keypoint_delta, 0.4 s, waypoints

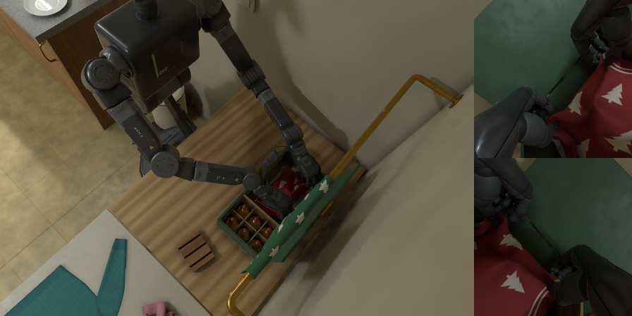R 266 1212 336, 25 94 -23, 87 -33 -38, 0, tips 16 45 122, 22 60 126, 3 58 125, -12 52 122, -27 54 110. L 369 1214 454, 25 94 -23, -47 33 82, 0, tips 17 -45 121, 23 -60 125, 4 -58 125, -12 -53 122, -27 -54 109. Base. Camera 2052, 6 91 41, 100 -7 0

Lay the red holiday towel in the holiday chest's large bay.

R502510498500501500500501500t504526486i498480492m501490495r500500500l500500500 L502510498t502475486i498520492m501509496r500501500l500500500 B500500500
